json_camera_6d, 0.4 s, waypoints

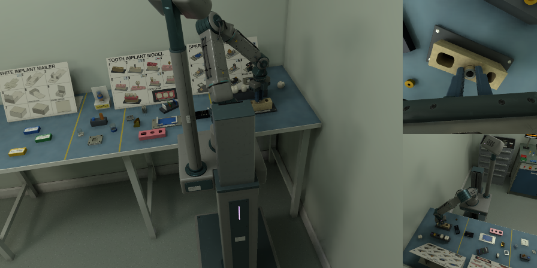R 312 -191 1709, 9 77 64, 82 -42 39, 19. Base. Camera 1032, -10 -77 -63
{"arm": {"position": [0.312, -0.191, 1.709], "rotation": [-0.566, -0.487, 0.665, 0.819, -0.420, 0.391], "gripper": 0.019}, "base": [0.000, 0.000, 0.000]}

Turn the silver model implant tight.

{"arm": {"position": [0.312, -0.191, 1.709], "rotation": [0.283, -0.630, 0.723, 0.955, 0.115, -0.273], "gripper": 0.009}, "base": [0.000, 0.000, 0.001]}
